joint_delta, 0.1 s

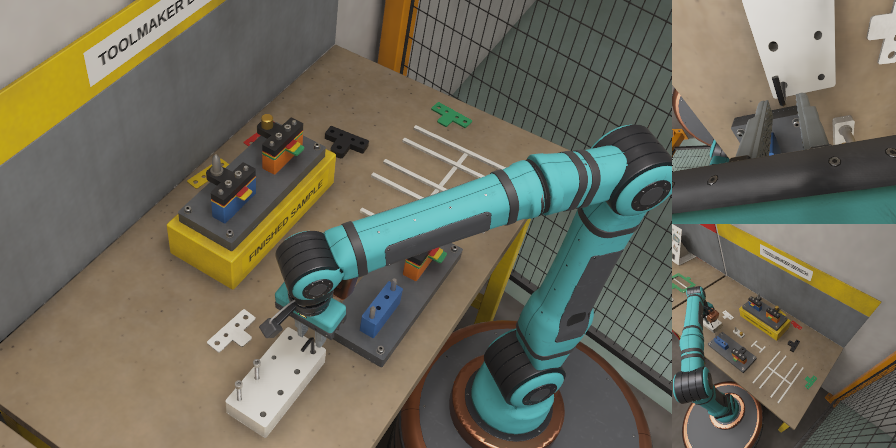R joints -43 -8 109 -4 85 142, 431 324 106, -2 -12 -99, 99 -15 0, 26. Camera 147 1043 1292, 22 -62 -76, -91 -41 7

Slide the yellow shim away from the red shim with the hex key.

R501499508500493499500
